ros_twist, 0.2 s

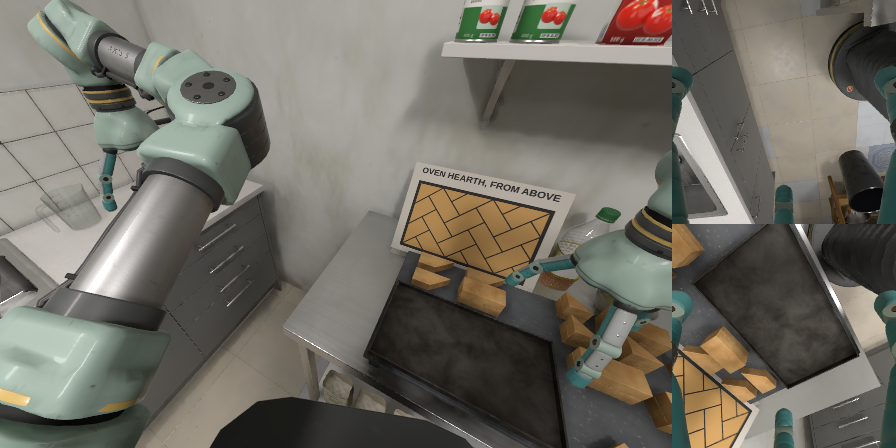R 335 -289 309, 0 1 -100, -11 99 1, 142, tips 0 -82 147, 71 41 147, -71 41 147. L 485 433 380, 0 0 -100, 0 -100 0, 142, tips 0 82 147, 71 -41 147, -71 -41 147. Base. Camera 112 11 628, 77 11 -63, 14 -99 0

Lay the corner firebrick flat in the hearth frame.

right_twist: {linear: {x: -0.075, y: -0.158, z: -0.116}, angular: {x: -0.02, y: 0.02, z: 0.08}}
right_gripper: {position: 0.142}
right_thumb: {thumb_x: 0.000, thumb_y: 0.000, thumb_z: 0.000}
right_index: {index_x: 0.000, index_y: 0.000, index_z: 0.000}
right_middle: {middle_x: 0.000, middle_y: 0.000, middle_z: 0.000}
left_twist: {linear: {x: 0.000, y: 0.000, z: 0.000}, angular: {x: 0.00, y: 0.00, z: 0.00}}
left_gripper: {position: 0.142}
left_thumb: {thumb_x: 0.000, thumb_y: 0.000, thumb_z: 0.000}
left_index: {index_x: 0.000, index_y: 0.000, index_z: 0.000}
left_middle: {middle_x: 0.000, middle_y: 0.000, middle_z: 0.000}
cmd_vel: {linear: {x: 0.000, y: 0.000}, angular: {z: 0.00}}
